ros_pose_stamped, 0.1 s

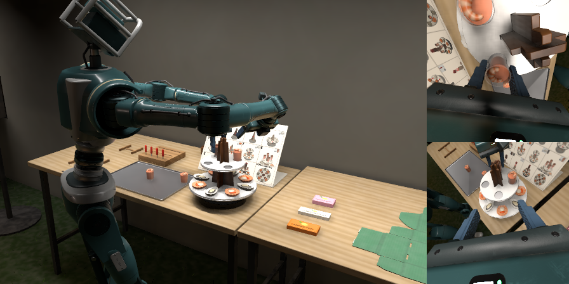R 521 -200 1110, 0 76 -65, 100 0 0, 75. L 532 75 960, 0 0 -100, -99 -14 0, 41. Base. Camera -198 -1380 1543, 41 85 -32, 90 -44 0
right_pose: {position: {x: 0.5208, y: -0.1995, z: 1.1098}, orientation: {x: -0.643, y: -0.640, z: -0.297, w: 0.299}}
right_gripper: {position: 0.0750}
left_pose: {position: {x: 0.5320, y: 0.0745, z: 0.9599}, orientation: {x: -0.754, y: 0.657, z: -0.001, w: 0.000}}
left_gripper: {position: 0.0412}
base: {forward: 0.0000, left: 0.0000, turn_left: 0.000}

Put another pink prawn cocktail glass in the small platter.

right_pose: {position: {x: 0.5208, y: -0.1995, z: 1.1099}, orientation: {x: -0.643, y: -0.640, z: -0.297, w: 0.298}}
left_pose: {position: {x: 0.5320, y: 0.0747, z: 0.9588}, orientation: {x: -0.754, y: 0.657, z: -0.001, w: 0.000}}
left_gripper: {position: 0.0387}
base: {forward: 0.0001, left: 0.0000, turn_left: -0.001}
